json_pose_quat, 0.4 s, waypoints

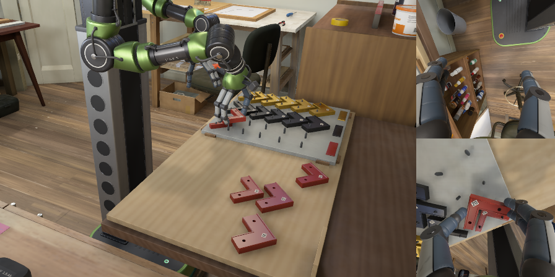R 387 -111 964, 0 -1 -100, -41 -91 1, 67, tips 0 -42 145, 12 40 147, -12 45 147. L 136 202 917, 26 -10 -96, -94 22 -27, 126, tips 0 75 145, 12 -74 147, -12 -74 147. Base. Camera 713 -1052 1420, -35 81 -48, 91 41 3
{"right": {"position": [0.387, -0.111, 0.964], "rotation": [0.005, 0.978, -0.209, 0.003], "gripper": 0.067, "thumb": [0.000, -0.042, 0.145], "index": [0.012, 0.040, 0.147], "middle": [-0.012, 0.045, 0.147]}, "left": {"position": [0.136, 0.202, 0.917], "rotation": [0.071, -0.614, 0.777, -0.118], "gripper": 0.126, "thumb": [0.000, 0.075, 0.145], "index": [0.012, -0.074, 0.147], "middle": [-0.012, -0.074, 0.147]}, "base": [0.000, 0.000, 0.000]}

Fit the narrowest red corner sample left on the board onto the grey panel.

{"right": {"position": [0.386, -0.107, 0.962], "rotation": [-0.001, 0.978, -0.209, 0.002], "gripper": 0.052, "thumb": [0.000, -0.035, 0.145], "index": [0.012, 0.038, 0.146], "middle": [-0.012, 0.036, 0.147]}}
